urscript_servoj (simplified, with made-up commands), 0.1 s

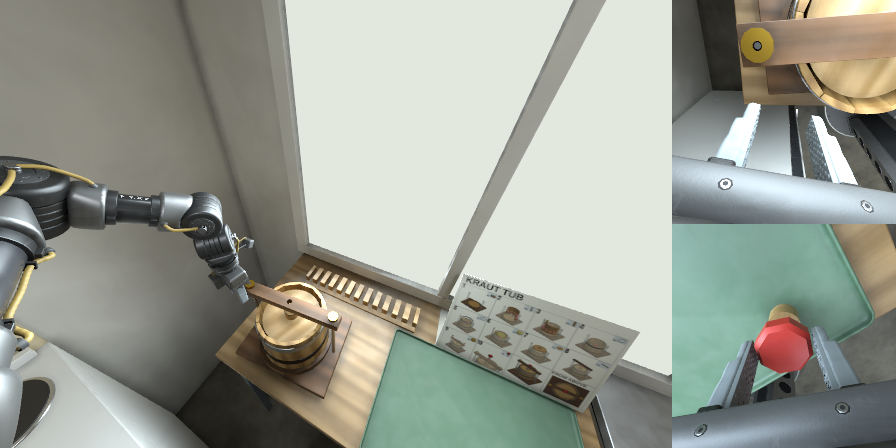R joints 41 80 -124 116 -10 -33 -34, 126 -482 77, -1 0 -100, -70 -71 0, 51. L joints 103 41 -126 105 -61 2 -62, 500 330 293, 0 0 -100, -56 -83 0, 44. Torso joints 933. Base. Camera 136 8 861, 78 7 -62, 9 -100 0
right: servoj([0.7187, 1.3978, -2.1573, 2.0267, -0.1722, -0.5782, -0.5983])
right: rq_move(137)
left: servoj([1.7978, 0.7197, -2.1973, 1.8373, -1.0689, 0.0429, -1.0891])
left: rq_move(152)
set_torso([0.933])
set_base([0.000, 0.000, 0.0000])

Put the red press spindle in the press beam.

right: servoj([0.7181, 1.3978, -2.1568, 2.0253, -0.1718, -0.5761, -0.5981])
right: rq_move(165)
set_base([0.000, 0.000, 0.0005])
